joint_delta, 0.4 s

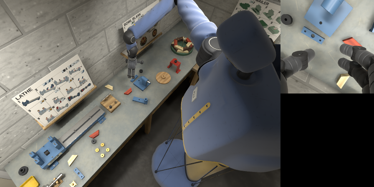R joints 91 79 -112 125 -72 -16 48, 508 -508 1009, 4 -5 -100, 7 100 -4, 46, tips 0 -35 177, 15 33 178, -15 33 179. Torso joints 911. Base. Camera 370 380 2106, 4 -53 -84, -100 -8 0

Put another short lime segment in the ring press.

R492398497413535519617501t500500500i500501500m500500500 T499 B500500500
